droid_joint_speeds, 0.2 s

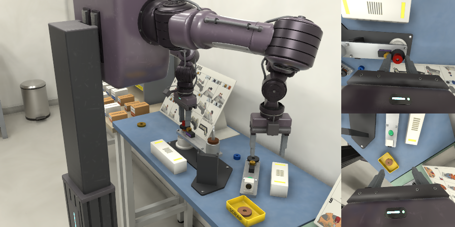R joints 97 80 -121 123 -68 -12 -102, 335 -333 207, 0 0 -100, 79 -62 0, 77. L joints 59 39 -90 101 -74 -27 140, 384 141 119, 0 0 -100, 13 99 0, 38. Torso joints 921. Base. Camera -475 -977 772, 53 75 -40, 82 -58 -1

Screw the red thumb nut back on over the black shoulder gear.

[0.00, 0.00, 0.00, 0.00, 0.00, 0.00, 0.00, 0.30, -0.01, 0.00, 0.00, 0.00, 0.00, -0.01, 0.04, 1.00, 0.000, 0.000, 0.000, 0.00]
